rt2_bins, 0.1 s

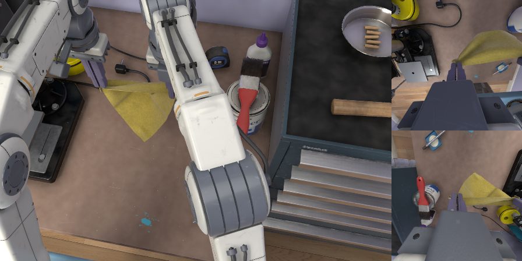R 699 30 252, 0 0 -100, 0 100 0, 3. L 699 193 252, 0 0 -100, 0 -100 0, 3. Camera 294 -100 924, 44 10 -89, 19 -98 -1

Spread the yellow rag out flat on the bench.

0 123 128 138 128 128 128 238 124 124 138 128 128 128 242
